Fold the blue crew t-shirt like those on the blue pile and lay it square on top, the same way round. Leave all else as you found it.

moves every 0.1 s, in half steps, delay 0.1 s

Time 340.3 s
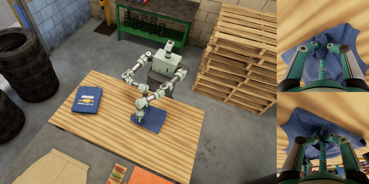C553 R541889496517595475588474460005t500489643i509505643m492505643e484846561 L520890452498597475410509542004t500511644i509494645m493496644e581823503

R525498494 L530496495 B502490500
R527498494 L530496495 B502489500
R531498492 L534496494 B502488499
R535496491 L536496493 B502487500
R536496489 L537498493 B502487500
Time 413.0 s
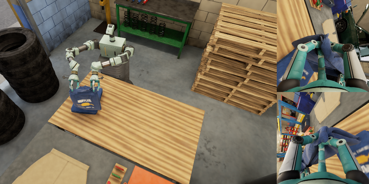C553 R362817483503543410499590543007t500481645i498505639m491500643e336805601 L410817484503542409501409458007t500518645i511498643m502494639e471786568

R454506447483498499500 L455504451484498501500
R459506454484498501500 L462504457485498500500
R466504458485498500500 L465504463485498500500
R470502465487498500500 L473502468487498500500
R477500472 L478500476490498501500
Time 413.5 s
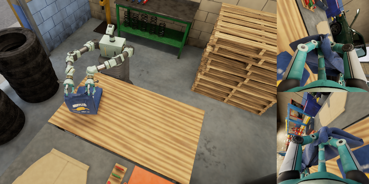C553 R354818472505533406498594533007t500481645i498505639m491500643e341811596 L401819474505533406502406467007t500518645i511499643m502494639e458795569

R484500482492500500500 L486500483492498500500
R492498488 L491498490
R497498497
L500496500
hold
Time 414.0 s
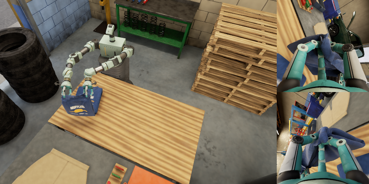C553 R350819468506530405498596530007t500481645i498505639m491500643e344813594 L398819471506529405502404471007t500518645i511499643m502495639e452799570

hold
hold
hold
hold
R507496508 L506498505
R509496510 L508498504
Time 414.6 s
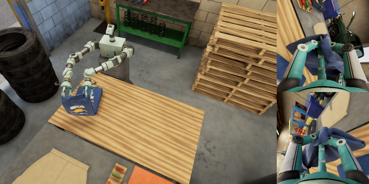C553 R350819468506530405498596529007t500481645i498505639m491500643e345813594 L398819471506529405502404471007t500518645i511499643m502495639e452800570

R509496510 L509496503
hold
hold
R506496506
hold
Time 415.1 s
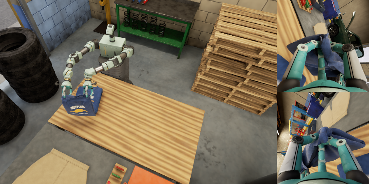C553 R351819468506530405498596529007t500481645i498505639m491500643e344813594 L399819470506529405502404471007t500518645i511499643m502495639e453799569

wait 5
R504504513500500500500 L503504510
R503514518502498499500 L503510516500500500500
R503522522 L502518520502500499500
R503524524502498499500 L503520524
R505524524504498501500 L503522524504498501500
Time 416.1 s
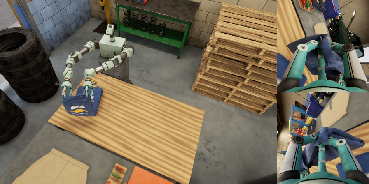C553 R351822470507531405498595531007t500481645i498505639m491500643e340815596 L398822473506530405502405470007t500518645i511499643m502495639e454799569

R505524524504498501500 L505524524504498501500
R507526523504498501500 L505526522504498501500
R507528523504498501500 L507528521504498501500
R507530523504500501500 L505528522506500500500
R507530523504500501500 L505530522506500500500
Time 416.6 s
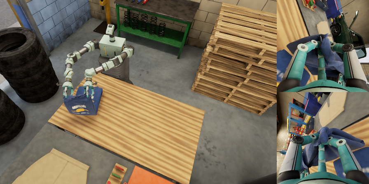C553 R351827473507533406498594533007t500481645i498505639m491500643e336817599 L399827476507533406502406467007t500518645i511499643m502495639e455798568

R505532524506500500500 L505530522506500500500
R505532524506500500500 L503532522504500501500
R506534525506500500500 L503534524507500502500
R504534528507500502500 L504536526507500502500
R503534530507500502500 L506536527507500502500
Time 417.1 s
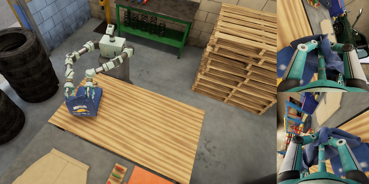C553 R352835478507538408498593538007t500481645i498505639m491500643e332819601 L399835481507538408503407463007t500518645i511499643m502494639e457799568

R506536534507500502500e483508512 L507536529506500500500
R505536536508500500500 L508536533508500500500
R506536538509502501500 L507536536509502501500
R505538542509502501500 L506538540509502501500
R506540546511502501500 L507540542511502501500
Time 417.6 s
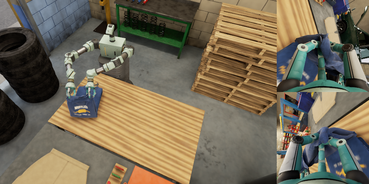C553 R352842483506542410497591542007t500481645i498505639m491500643e327820605 L399842486506542409503409458007t500518645i511498643m502494639e460799566

R507540550511502501500 L507540544511502501500
R506540553511504501500 L507542544511502501500
R509540556511504501500m535485469 L507542548511504501500
R508542558511504501500 L507544550511504501500
R509544562513504500500 L508544554513504500500
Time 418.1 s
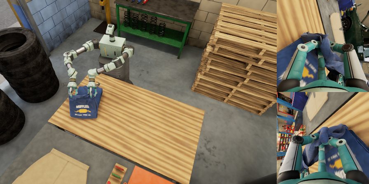C553 R353850493504549413498587549007t500482645i498505639m491501643e321822610 L400851494504548412502412452007t500518645i511498643m502494639e462799565

R508542560513504500500 L508542552513504500500
R508530546 L506530540
hold
R504504511
hold
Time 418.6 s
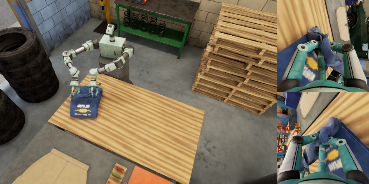C553 R353858502502554416499584554007t500482645i497505639m491501644e318824614 L400858502502553416501415447007t500518645i511498643m502494639e464800565

hold
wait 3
R502496499
R499496498 L500496500
hold
hold
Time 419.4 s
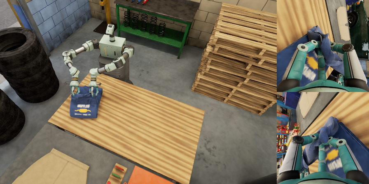C553 R353858502502554416499584554007t500482645i497505639m491501644e318824614 L400858502502554416501416446007t500518645i511498643m502494639e464800565

hold
L503498503
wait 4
R503512518504502501500 L506510519505502503500
R502526535509504501500 L509526537509502503500
R503540549511506501500e488506514 L511536549513502502500
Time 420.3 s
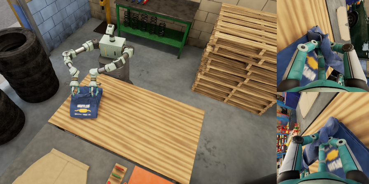C553 R353859503502555417499583555007t500482645i497505639m491501644e317824614 L400859503501555416501416445007t500518645i511498643m502494639e465800564

R505542555511504501500e486504517 L510540553513502500500
R505542555511502501500 L508540552513502500500i465516469
R504540553513502500500 L507540550513502500500
R505536549513502500500 L507538548513502500500
R505534549510502499500i480481477 L508534546511502501500
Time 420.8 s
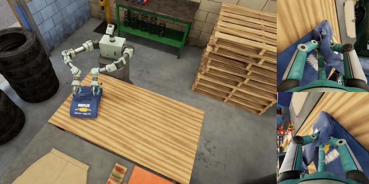C553 R353867513500561421500579561007t500482645i498506639m491501644e314825618 L401867513500561421501421439007t500518645i511498643m502494639e466802563

R506532546510502499500m535484468 L508532546510502499500
R506530546510502499500 L507530544510500499500
R505526544511502501500 L507528542510500499500
R505526544509502501500 L505526542509500501500
R505524542509500501500 L506522540509502501500e496506499
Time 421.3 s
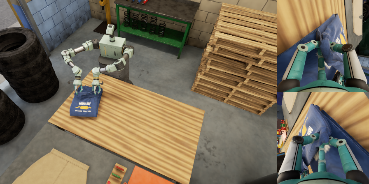C553 R354874522499567425501575567006t500482645i498506639m491501644e311826622 L402874521499567426500426433007t500517645i511498644m502494639e466804563

R504524541508502500500t500530481 L506522540508502500500e496506499
R504520541508502500500 L507520536508502500500
R506520538508502500500 L505518536508502500500
R505516536508502500500 L504516534
R504514534 L506514532506500500500
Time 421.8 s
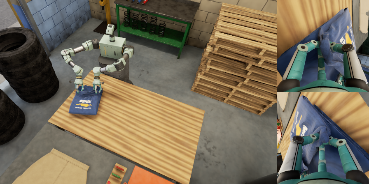C553 R354879529498570429502571570006t500482645i498506639m491501644e310827624 L403879529498570429499429430007t500517645i511498644m502494639e466805563

R503508524504500501500 L503508524
R503504516
L502500508
hold
Li464516468
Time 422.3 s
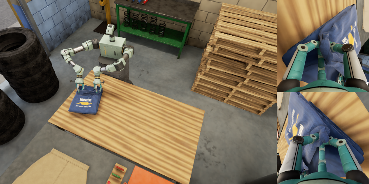C553 R354881533498572431501569572006t500482645i498506639m491501644e309827626 L403881532499572431499431428007t500517645i511498644m502494640e466805563

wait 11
R502490508 L500492508
R502482514497500499500 L500488513498500501500
R502482520 L500488519
R501486525 L501492523498502501500
R502492527 L503494524
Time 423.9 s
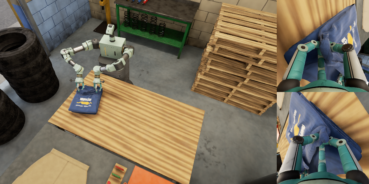C553 R354879536499571430502570571006t500482645i498506639m491501644e308827628 L403880535498571430499430429007t500517645i511498644m502494640e465804563

R504496526500502500500 L505496524
R506498525 L505496524
R506498525 L505496522
R504498526 L503498524
R503496524 L503498524
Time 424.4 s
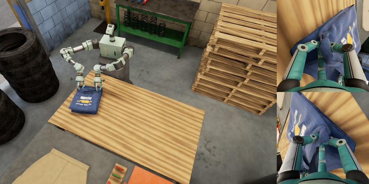C553 R355879541498571430502570571006t500482645i498506639m491501644e306827630 L403880539498571430498430429007t500517645i511498644m502494640e464803564

R502496518e497494505 L503498518
hold
hold
L503498503500500500500
hold
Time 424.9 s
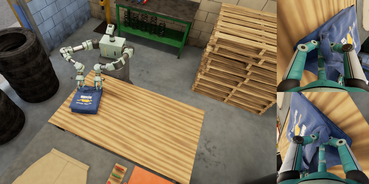C553 R355879542498571430502570571006t500482645i498506639m491501644e305826631 L403880540498571430498430429007t500517645i511498644m502494640e463803564

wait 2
R504500505504502501500 L503498503504502501500
R502502508508502500500 L504498505508502500500
R503504510513502500500 L506500506513502500500
R503504510513502500500 L504500507515502500500
R503502510511500501500 L504500507
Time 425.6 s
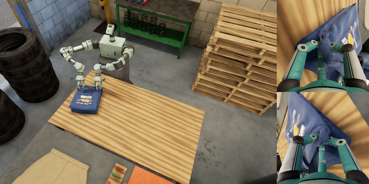C553 R355880543498575433503567575006t500482645i498506639m491501644e306825630 L403880541497575434497433425007t500517645i511498644m502493640e465803563

hold
Ri479481476
L503498503
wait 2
Lt500504502i496499497m486500505
Li510490502m484499505
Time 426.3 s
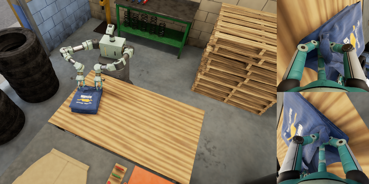C553 R355881544498576436503565576006t500482645i498506639m491502644e306824630 L404880542497576435497435424008t500517645i511497644m502493640e466804563

Lm484498504
Li514492503m485496503
Li514492501m485494502
Li513493501m485493502
Lm486493501
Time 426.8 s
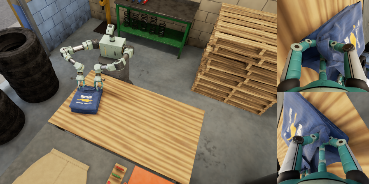C553 R355881544498576436503565576006t500482645i498506639m491502644e306825630 L404880542497576436497436424035t500522647i526485646m479487646e466804563

hold
hold
Li503498500m498499500
Li503498500
Li503498500
hold
